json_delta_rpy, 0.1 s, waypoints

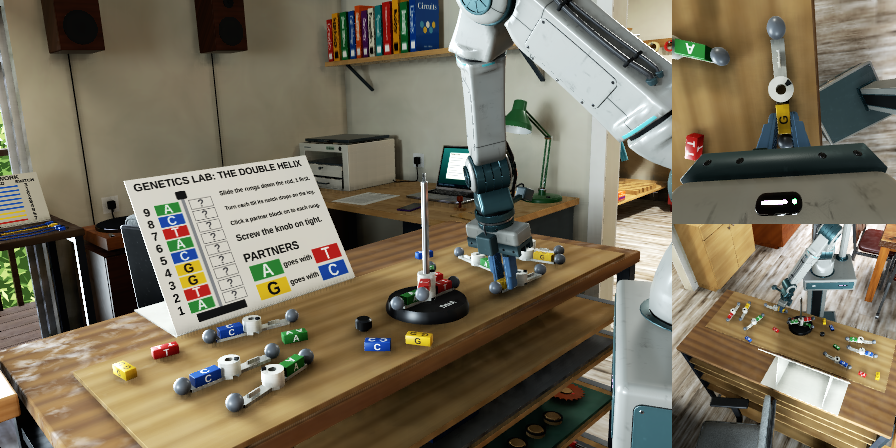R 359 -276 35, -10 -23 -97, -90 43 -1, 17. Camera 182 803 401, 43 -88 -22, -90 -43 -6

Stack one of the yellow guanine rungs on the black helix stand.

{"arm": {"position": {"x": 14.9, "y": 24.1, "z": 86.7}, "rotation": {"roll": -0.1, "pitch": 0.2, "yaw": 12.7}, "grip": 0.00}}
